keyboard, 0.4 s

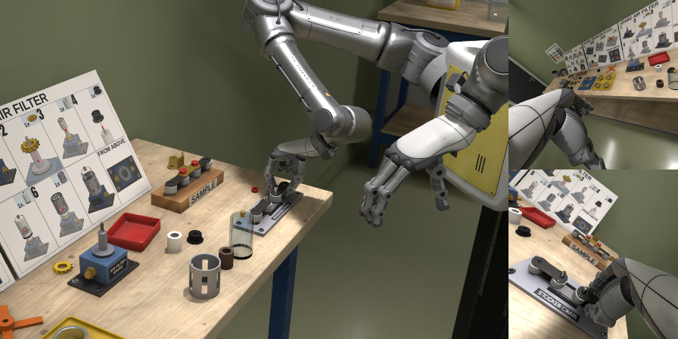R 101 712 1356, -14 99 4, -89 -14 43, 10, tips 16 37 133, 26 65 135, 7 62 135, -11 46 60. L 250 469 863, 0 100 0, 94 0 35, 104, tips 9 10 133, 25 -112 135, 6 -113 135, -11 -113 131. Base. Camera 745, 2 44 90, 100 -6 0

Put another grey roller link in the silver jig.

R> z22 thumb -2 -13 1 index 0 12 0 middle -1 17 0 ring 0 -1 5
